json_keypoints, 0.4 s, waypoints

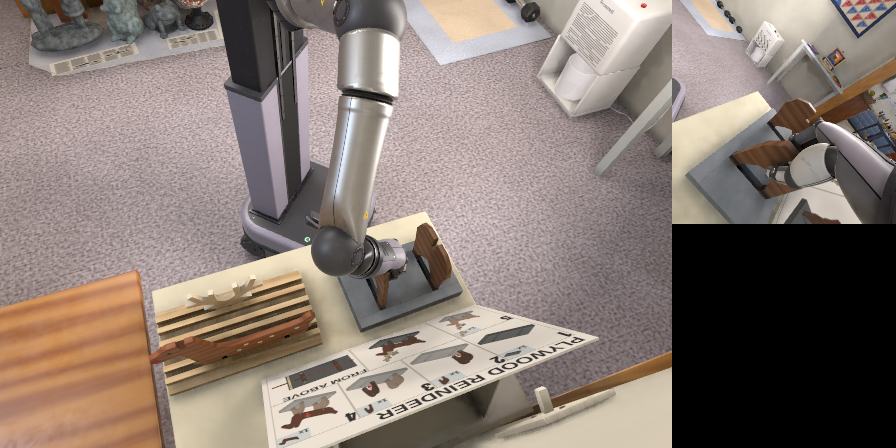R 378 -466 101, -4 2 -100, 65 76 -1, 8, tips 12 27 106, 18 47 106, 4 47 106, -11 46 103. Base. Camera 427 -809 794, -19 48 -85, 91 42 4
{"arm": {"points": [382.8, -468.4, 220.8, 369.3, -476.4, 101.0, 387.2, -455.2, 100.8], "thumb": [12.1, 27.0, 105.5], "index": [17.6, 47.4, 105.8], "middle": [3.6, 47.4, 105.6], "ring": [-11.0, 45.7, 103.0]}, "base": [0.0, 0.0, 0.000]}

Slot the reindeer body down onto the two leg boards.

{"arm": {"points": [382.2, -470.1, 279.1, 361.9, -484.3, 159.3, 394.0, -450.0, 159.0], "thumb": [12.1, 19.9, 104.4], "index": [17.6, 59.0, 105.7], "middle": [3.6, 59.3, 105.5], "ring": [-10.8, 58.8, 101.9]}}
